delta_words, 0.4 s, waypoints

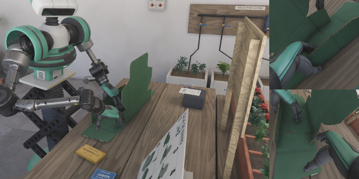R -119 579 906, -8 98 20, 83 -4 55, 96, tips 15 -12 123, 21 106 124, 4 106 126, -12 107 121, -27 102 104. L -126 608 1119, 1 100 0, -83 1 55, 69, tips 18 -19 124, 21 -104 125, 4 -102 126, -13 -105 122, -28 -102 104. Base. Camera 1406, 0 41 91, 100 0 0

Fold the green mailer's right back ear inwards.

R left 18 down 1 away 32 tipaway 2 cw 9 tipleft 4t501499500i500500500m500500500r500500500l500503499 L right 1 down 5 away 1 tipaway 1 tipleft 1 close 2t500498500i500500500m500499500r500500499l500499499 B500500500
